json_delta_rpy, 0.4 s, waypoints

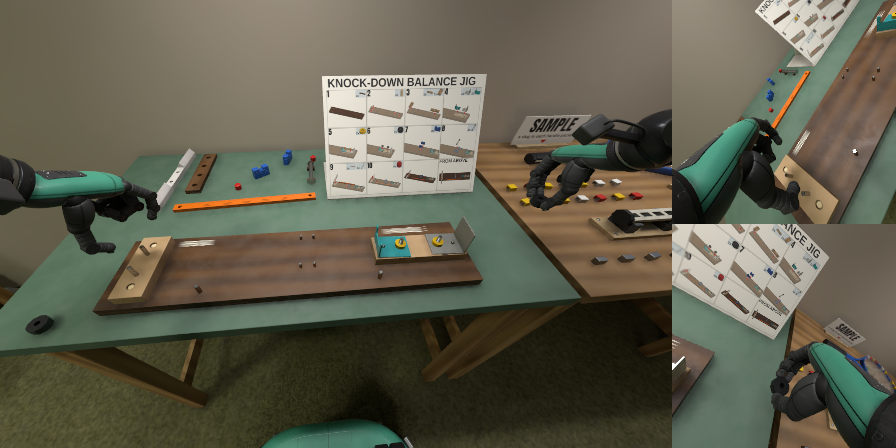R 473 -443 138, 0 1 -100, 99 -17 0, 22, tips 15 28 124, 24 65 125, 6 65 125, -11 43 56, -22 42 51. L 442 301 135, 0 0 -100, -89 45 0, 40, tips 15 -9 116, 15 -85 117, 6 -44 75, -10 -40 66, -22 -39 60. Base. Head -5 38. Camera 146 -8 434, 69 -7 -72, -9 -100 1

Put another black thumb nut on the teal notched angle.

{"right": {"position": {"x": 0.1, "y": 0.0, "z": 0.0}, "grip": 0.08, "thumb": {"thumb_x": 0.5, "thumb_y": 11.1, "thumb_z": -2.9}, "index": {"index_x": -1.4, "index_y": -6.1, "index_z": -2.0}, "middle": {"middle_x": 0.0, "middle_y": -4.9, "middle_z": -1.8}, "ring": {"ring_x": -0.2, "ring_y": 0.2, "ring_z": -0.4}, "little": {"little_x": 0.7, "little_y": 0.3, "little_z": 0.7}}, "left": {"position": {"x": -36.1, "y": 98.1, "z": -10.5}, "rotation": {"roll": 0.0, "pitch": 0.0, "yaw": 1.7}, "grip": 0.44, "thumb": {"thumb_x": 0.0, "thumb_y": 1.6, "thumb_z": 4.1}, "index": {"index_x": 0.0, "index_y": -2.6, "index_z": 4.1}, "middle": {"middle_x": 0.0, "middle_y": 0.0, "middle_z": -0.1}, "ring": {"ring_x": 0.0, "ring_y": 0.1, "ring_z": 0.0}, "little": {"little_x": 0.1, "little_y": 0.0, "little_z": 0.1}}, "base": {"forward": 0.1, "left": 0.2, "turn_left": 0.0}}
